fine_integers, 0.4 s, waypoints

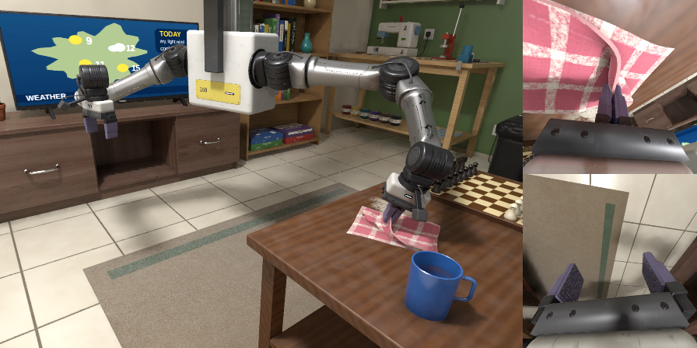R 438 -200 129, 0 0 -100, 0 -100 0, 94. L 266 695 36, -7 -34 -94, 29 -91 31, 2. Camera 1085 820 437, -79 -49 -37, -54 84 4
43841,-19997,12922,31409,3,7,9400,26645,69498,3596,27715,3944,-1679,200

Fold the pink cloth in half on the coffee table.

43811,-19998,12921,31411,32,5,9400,27627,68945,4401,27074,6594,-2851,0
